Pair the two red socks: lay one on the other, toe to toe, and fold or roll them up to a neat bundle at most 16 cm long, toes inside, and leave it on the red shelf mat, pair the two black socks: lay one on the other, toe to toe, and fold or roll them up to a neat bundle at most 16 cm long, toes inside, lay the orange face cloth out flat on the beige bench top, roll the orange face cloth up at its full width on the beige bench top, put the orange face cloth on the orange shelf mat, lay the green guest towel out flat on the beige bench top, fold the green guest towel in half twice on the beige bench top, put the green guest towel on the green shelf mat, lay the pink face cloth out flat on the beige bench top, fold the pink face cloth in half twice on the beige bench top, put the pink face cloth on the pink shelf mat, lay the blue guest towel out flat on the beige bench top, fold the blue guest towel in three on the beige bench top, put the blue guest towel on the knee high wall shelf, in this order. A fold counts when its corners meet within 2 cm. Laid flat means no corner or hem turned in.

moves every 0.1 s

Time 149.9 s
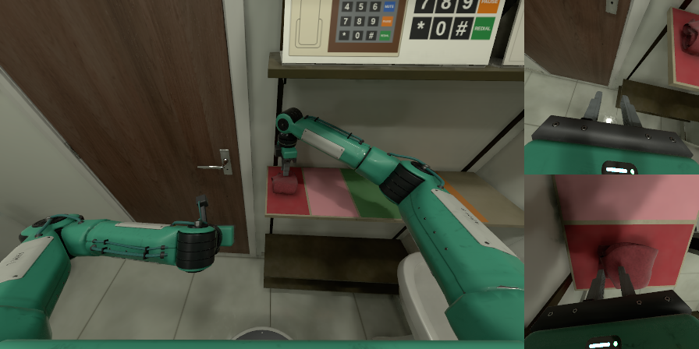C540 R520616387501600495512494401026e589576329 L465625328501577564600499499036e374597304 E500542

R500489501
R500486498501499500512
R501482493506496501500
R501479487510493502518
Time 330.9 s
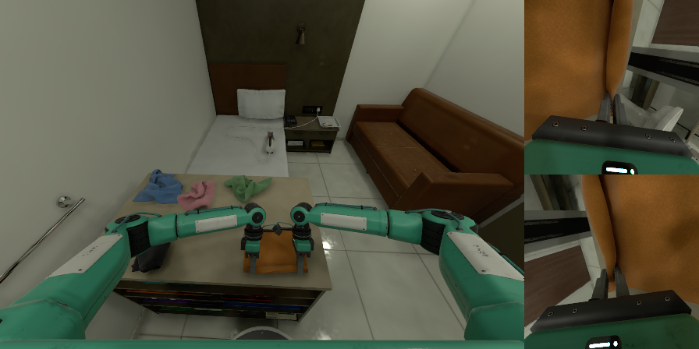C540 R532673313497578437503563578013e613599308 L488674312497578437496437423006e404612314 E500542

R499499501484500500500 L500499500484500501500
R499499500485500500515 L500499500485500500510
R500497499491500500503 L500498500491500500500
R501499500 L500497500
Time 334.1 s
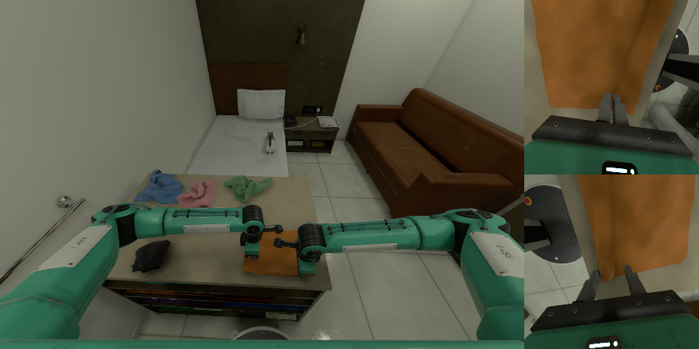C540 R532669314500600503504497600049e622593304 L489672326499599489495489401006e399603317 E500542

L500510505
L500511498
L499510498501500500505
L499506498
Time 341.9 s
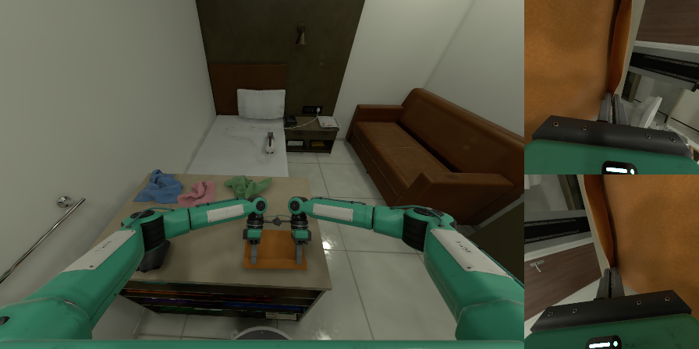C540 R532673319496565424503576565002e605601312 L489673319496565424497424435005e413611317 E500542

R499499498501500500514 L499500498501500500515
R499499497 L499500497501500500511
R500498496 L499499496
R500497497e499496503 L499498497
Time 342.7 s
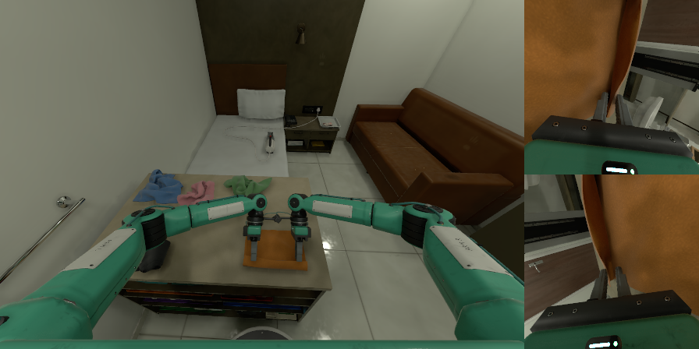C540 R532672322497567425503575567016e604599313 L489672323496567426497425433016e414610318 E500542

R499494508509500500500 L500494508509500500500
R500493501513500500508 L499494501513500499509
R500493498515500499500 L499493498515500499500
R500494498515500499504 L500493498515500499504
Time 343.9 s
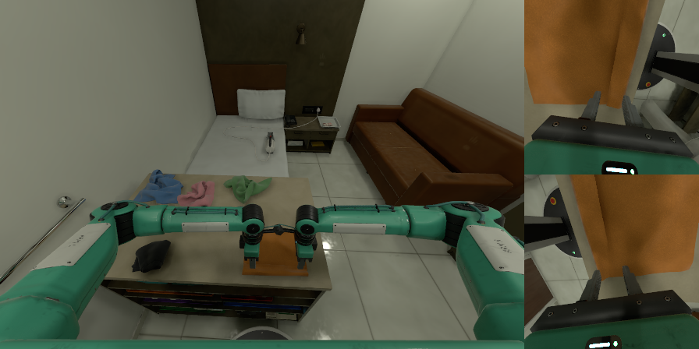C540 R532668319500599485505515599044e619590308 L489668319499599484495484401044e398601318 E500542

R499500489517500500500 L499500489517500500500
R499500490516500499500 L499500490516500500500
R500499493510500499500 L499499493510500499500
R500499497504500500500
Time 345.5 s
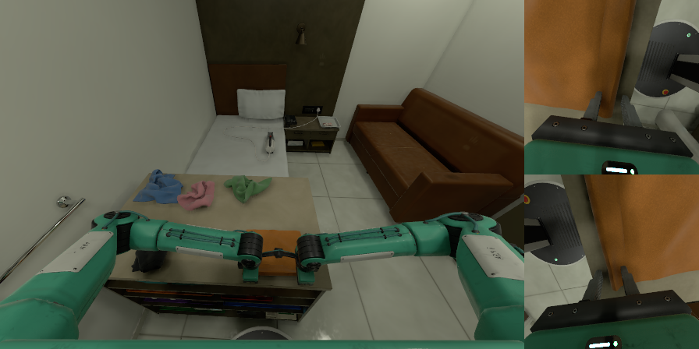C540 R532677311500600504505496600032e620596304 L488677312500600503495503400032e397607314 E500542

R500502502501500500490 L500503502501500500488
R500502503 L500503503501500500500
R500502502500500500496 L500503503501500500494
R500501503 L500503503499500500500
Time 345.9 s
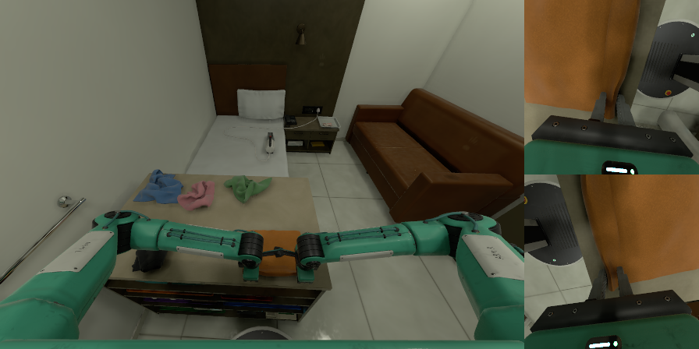C540 R532677312500600505505495600021e620595305 L489677314500600505495505400021e397607315 E500542

R500501503498500500493 L500502503498500500493
R500501503 L500502503498500500500
R500501503498500500494 L499502503497500500494
R500501503497500500500 L499502503497500500500
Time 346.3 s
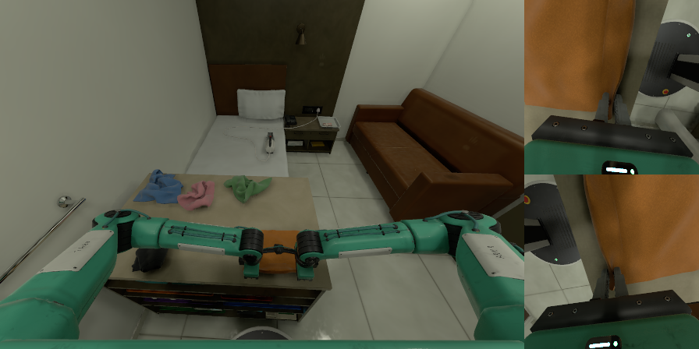C540 R532676313500600502505498600011e620595305 L489676315499600501495501400011e398606315 E500542

R500501502497500500500 L499502503498500500500
R500501502
R500501501
hold
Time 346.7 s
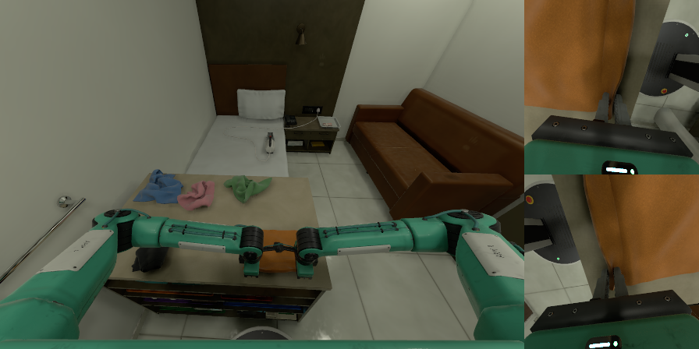C540 R532676314500600500505500600011e620594306 L489676315499600500495500400011e398606315 E500542

R500501500500500500504 L499502500500500500503
R500501500500500500497 L499502500500500500496
R500501501499500500494 L499502501499500500500
R500500502498500500486 L499501502498500500495
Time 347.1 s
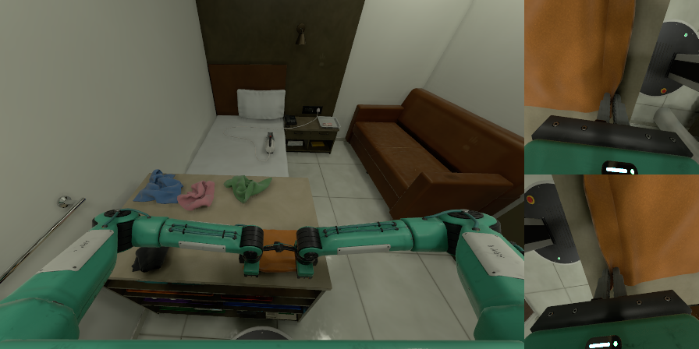C540 R532676314500600498504502600007e620594306 L489676316499600499495499400006e398606315 E500542

R500500503498500500500 L499501503498500500500
R500499502497500500500 L499500503497500500500
R500497501494500500500 L499498502493500500500e501495503
R499495501490500501500 L499496502490499500490
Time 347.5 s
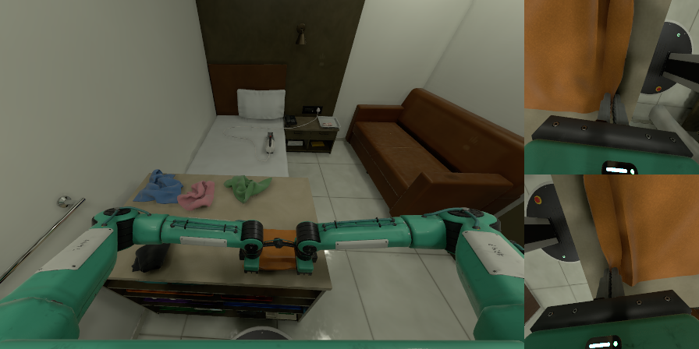C540 R532676315500600491504509600003e620594306 L489676316499600491495491401005e398605316 E500542

R499494501488500501500 L499494501488500501500
R500494500488500500500 L499493500487500501500
R500493500488500500500 L500493500487500500500
R500494501487500500500 L500493501488500500500
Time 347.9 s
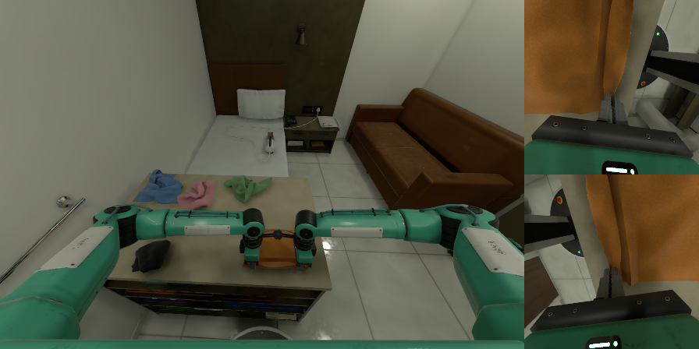C540 R532673315499596473504527596003e618592307 L489673317498596472495472404005e399604317 E500542

R500495504487500500500 L500495504487500501500
R500497507486500501500 L500497507486500501500
R500498508486500501500 L500498508486500500500
R500498508486500501500 L501498508487500500500
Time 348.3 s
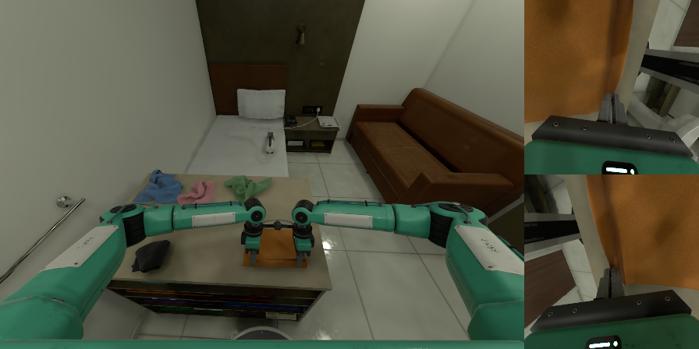C540 R532672318498589454504547588003e615593310 L489672320498588453496453412005e403604318 E500542

R500497508487500500500 L501498508487500501500
R500498507486500500500 L500498508486500501500
R500500507486500501500 L500500506486500500500
R499503505486500501500e482507508 L499503505486500501500
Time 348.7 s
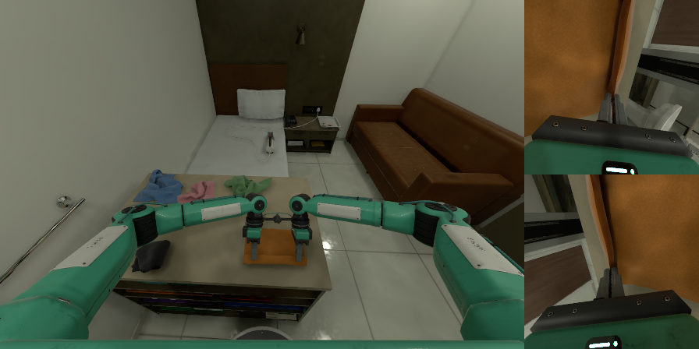C540 R532672322496577436503564577003e609596312 L489672323497577436496436423004e409606318 E500542

R500504504485500500500 L500504504485500501500
R500503504486500500500 L500504504486500501500
R499502502492500500500 L500503502492500500500
hold
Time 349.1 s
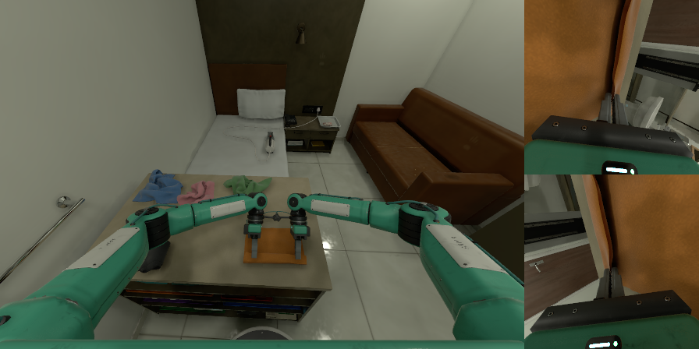C541 R532674323496565424503576565003e602599314 L489674325496565424497424435004e416609318 E500542

R500499499500500500500 L499499498500500500500
hold
hold
hold
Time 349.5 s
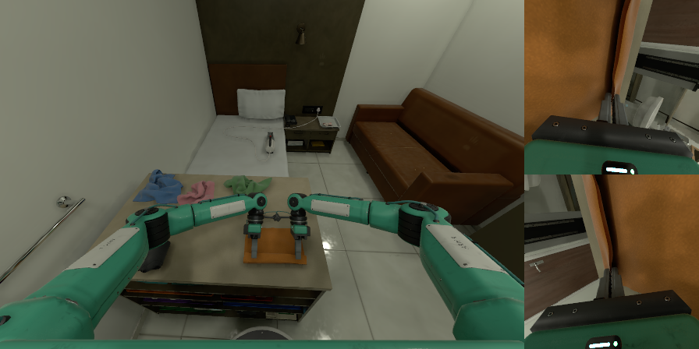C540 R532673324496565424503576565003e602599314 L489674325496565424497424435004e416609319 E500542

hold
hold
R500500499505500500514 L499500500505500500514
R500500500511500499508 L499500500511500500506e491492503
R500499500513500499500 L499500500513500499500
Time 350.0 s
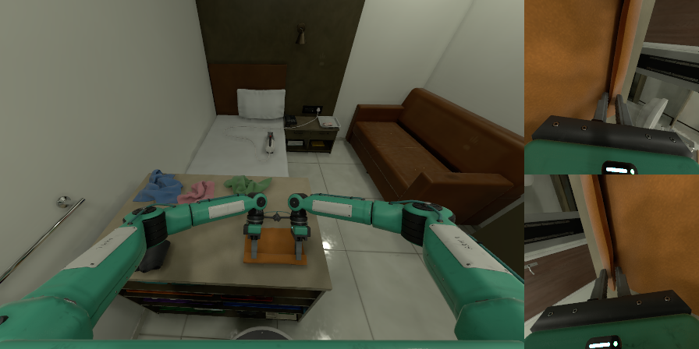C540 R532674324497571430503570571013e605598314 L489674325496571430497430429011e414608319 E500542

R500500501513500500505 L500501501513500499505
R500500502514500500505 L500500502514500499505
R500500502515500499506 L500500502515500499504
R500500502515500499500 L500500502515500500500
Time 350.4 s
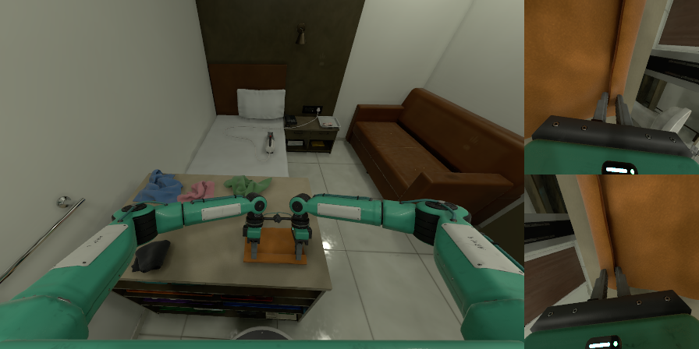C540 R532674325497584446504554584020e610595312 L489674326497584446496446416016e408605319 E500542

R499500502515500499508 L500499502515500500512
R500500503516500499500e509491499 L500500503516500499500
R500500503517500499507 L499501503517500499507e489492501
R500499503517500499500 L499499503517500499500
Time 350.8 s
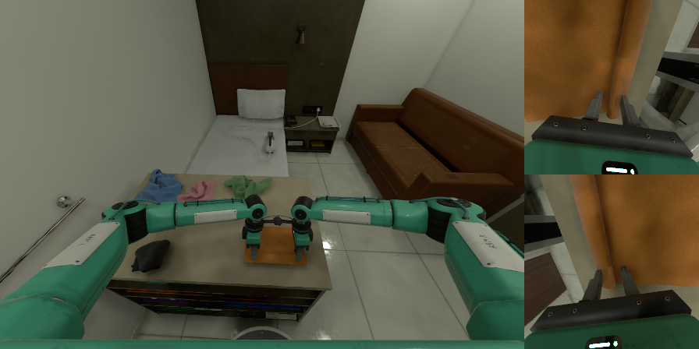C540 R532674326499594465504535593034e614590311 L489674328498593464495464407034e403602319 E500542

R500498503517500500500 L499499504517500499500
R500498502516500500500 L500499502516500499500
R500499501514500499506 L501499501515500499506
R499500501514500499500 L500500501514500499500
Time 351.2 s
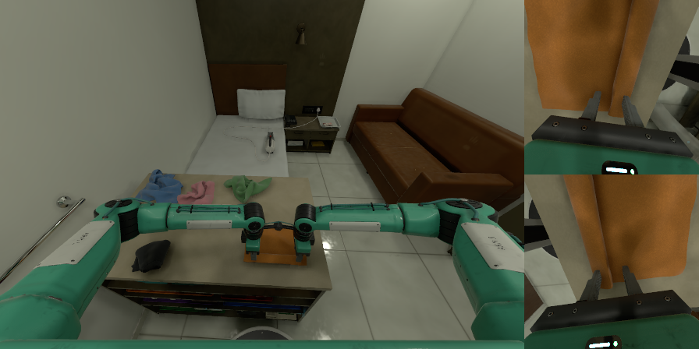C540 R532674328500600491505509599041e617589310 L489674329499600491495491401041e400600319 E500542

R499500501513500500500 L499500501513500499500
R500501500508500500500 L499503500508500500500
R501503499 L500505499
L500503500
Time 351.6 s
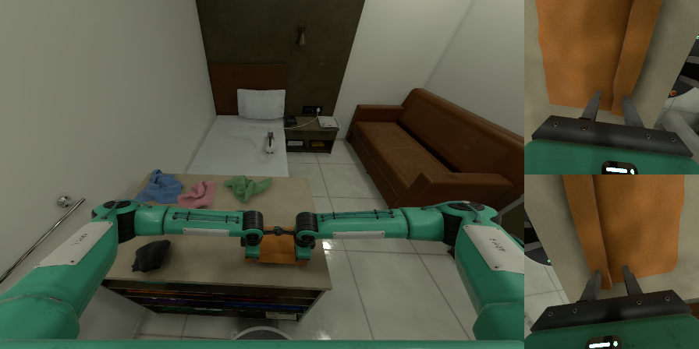C540 R532675328500600503505497600041e619590308 L489675330500600503495503400041e399600319 E500542

R500500500
R499494500 L499493499
R499488499500500500504 L499487499500500500504
R500485497 L500484498
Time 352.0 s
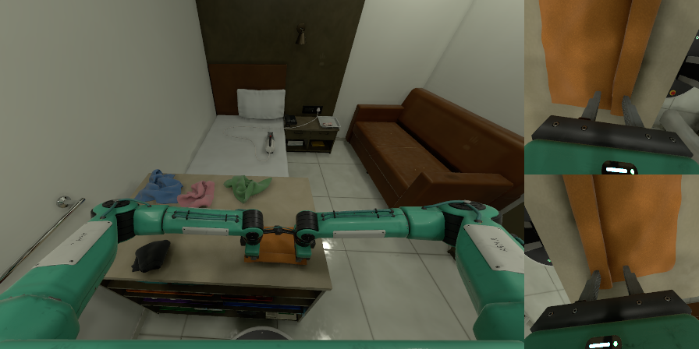C540 R532672328500600503505497600045e619589308 L489673330500600503495503400045e399599319 E500542

R500486493 L500486493
R499491483 L500491483
R498496476 L499496476
R499499482 L499499482
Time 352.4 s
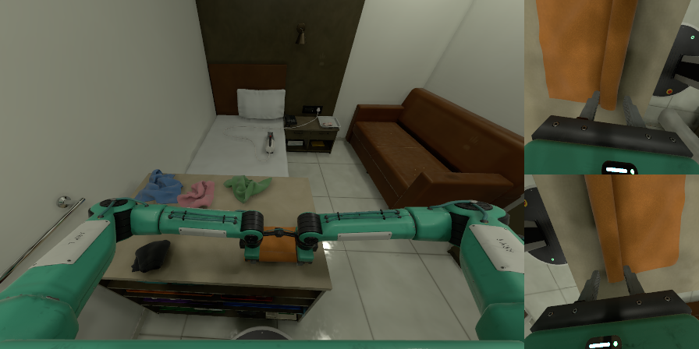C540 R532669323500600503505497600045e620589307 L489669325500600503495503400045e398599318 E500542

L499500493
hold
hold
hold
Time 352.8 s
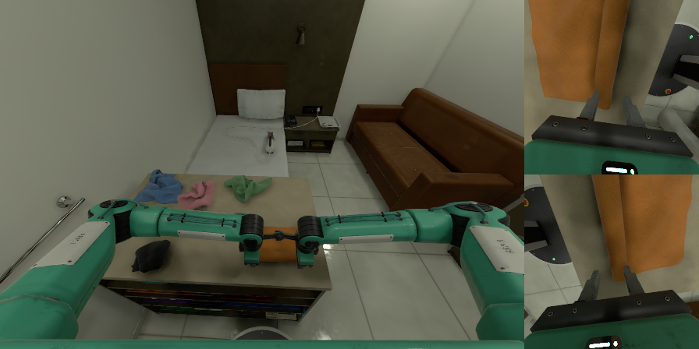C540 R532669321500600503505497600045e621589307 L489669322500600503495503400045e397600318 E500542

R499499498
hold
L499498498
hold
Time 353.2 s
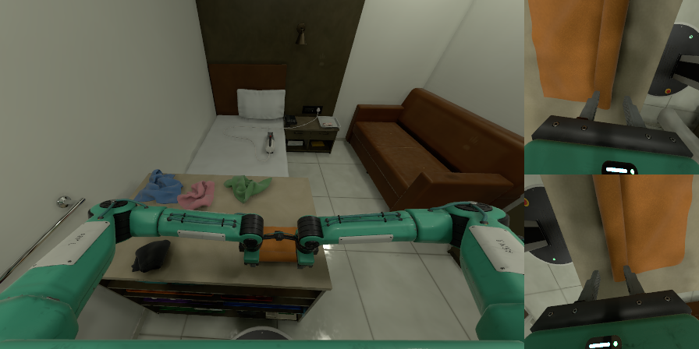C540 R532669321500600503505497600045e621589307 L489669322500600503495503400045e397600318 E500542

hold
hold
R500503503500500500493 L500503503500500500494
R501506506e497499503 L500507506
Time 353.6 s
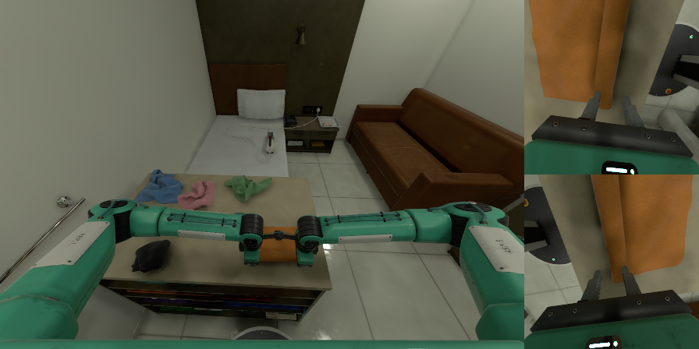C540 R532669321500600503505497600038e620589307 L489669323499600503495503400041e397600318 E500542

R500508505 L500509504e502500501
R499508501 L500509501
R499509499 L500508499
R499509499 L500509498
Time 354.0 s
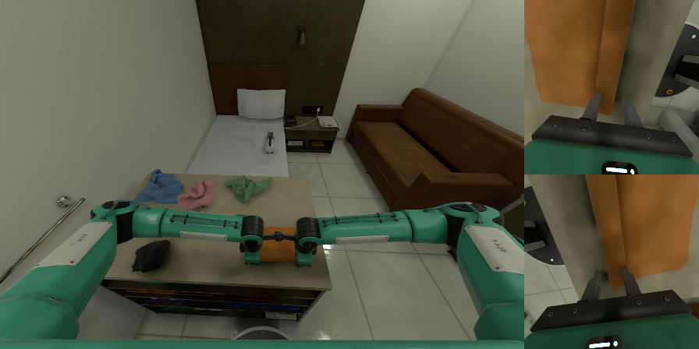C540 R532674323500600503505497600038e619590308 L489674324499600503495503400039e398600318 E500542

R499508500 L500509499
R500508500501500500494 L499509500501500500493
R500505501 L499505501
R500502502501500500493 L500502501501500500491
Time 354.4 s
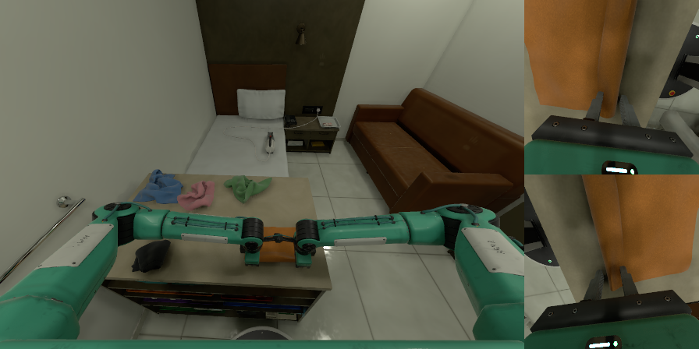C540 R532677324500600504505496600025e619592308 L489676325500600504495504400025e399602318 E500542

R500501503 L500502502
R500501503501500500494 L499502502500500500494
R500501503500500500500 L499502503
R501501502498500500494 L499502503498500500494
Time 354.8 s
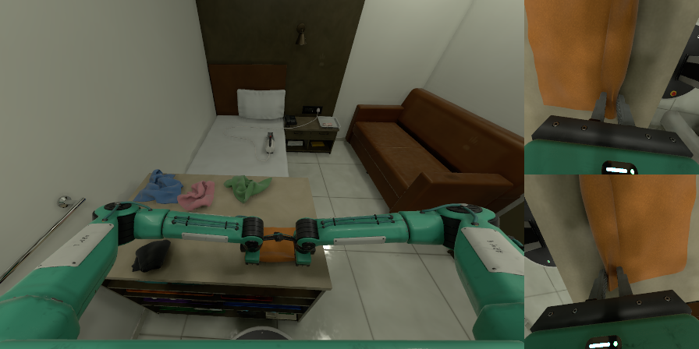C540 R532677325500600504505496600016e619592308 L489676326499600504495504400016e399602318 E500542

R501500503
R500500503498500500494 L500502502498500500494
R500501503497500500500 L500502503497500500500
R500501503497500500496 L499502503497500500496
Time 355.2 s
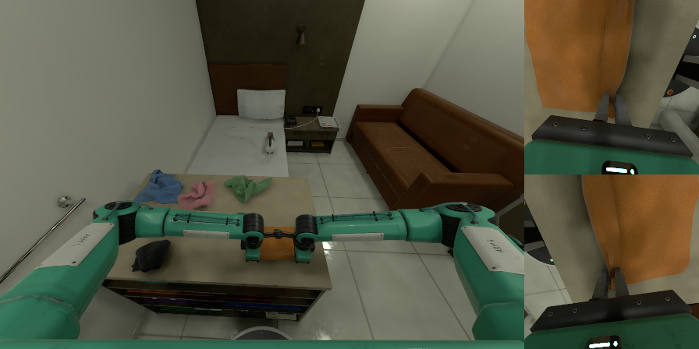C540 R532676326500600500504500600010e618591309 L489676328499600500495500400008e399601319 E500542

R500500503498500500500 L499501502498500500500
R500501502498500500500 L498501502498500500497
R500501502498500500500 L499501503498500500500
R501500502497500500500 L499500503497500500503
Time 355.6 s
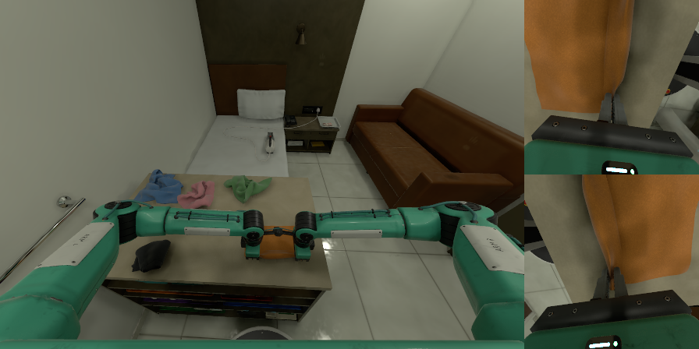C540 R532676327500600497504503600010e618591309 L489676328499600497495497400003e399601319 E500542

R501498502493500500500 L499498501493500500500
R500496502489500500500 L499496501490500501500
R500494501488500500496 L499494501488500501500
R500492500488500501500 L499492501487500501500
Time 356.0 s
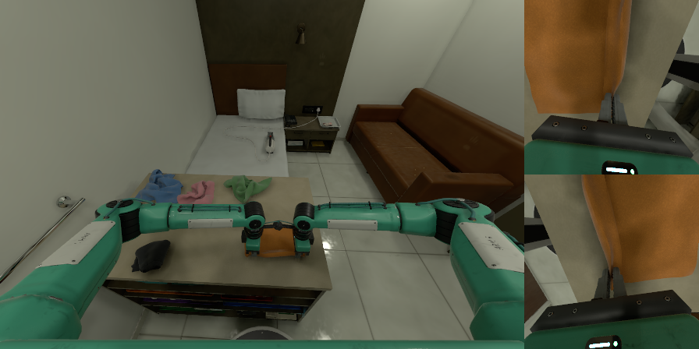C540 R532675328499599484504516599007e616590310 L489674329499599484495484401003e401601319 E500542

R500492500488500501500 L499492500488500501500
R500493501487500500500 L500492500488500500500
R500495504487500500500 L500494503487500500500
R500497506487500500500 L500497506486500500500
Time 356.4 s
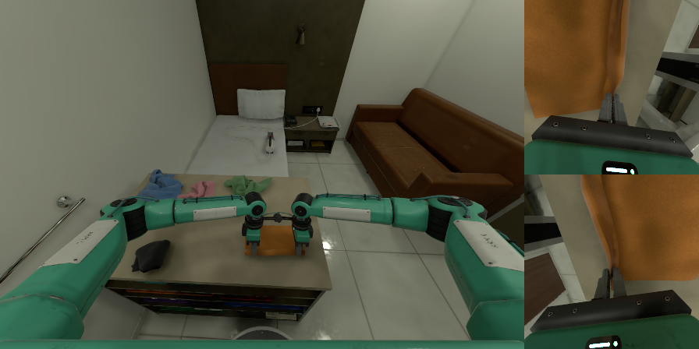C540 R532672329498593463504537593007e614590312 L489671330498593463495463407003e404601320 E500542

R500498507486500500500 L500498508486500501500
R500498507486500501500e484503509 L500498507487500501500
R500497507486500501500 L500498507487500501500
R500498507486500500500 L500498507486500501500
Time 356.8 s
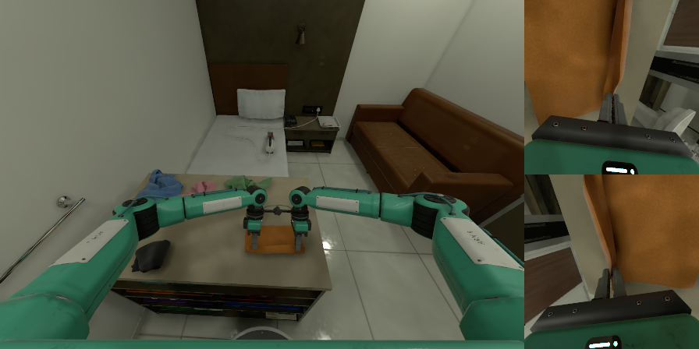C540 R532672332497585447503553584007e608591315 L489671333497585447496447415003e410602321 E500542

R499500505486500500500 L499500506486500501500
R500503504486500500500 L500503505486500500500
R500504504485500501500 L500505504485500500500
R500503504486500501500 L499505503486500501500e528504502
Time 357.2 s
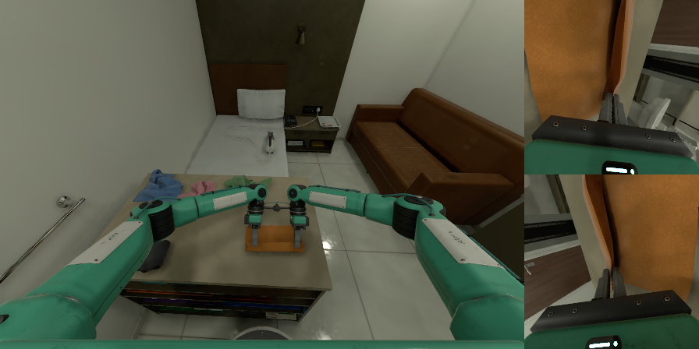C540 R532673335497571429503571571007e599596318 L490672336497571429496429430003e420605322 E500542

R500502502492500500500 L499502502492500501500
L500500500
R500499498
hold
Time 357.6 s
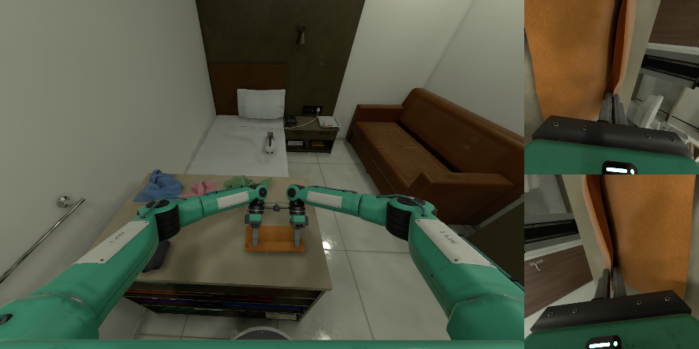C540 R532673335496565424503576565007e596598318 L490673337496565424497424435003e424605322 E500542

hold
hold
hold
L499499499
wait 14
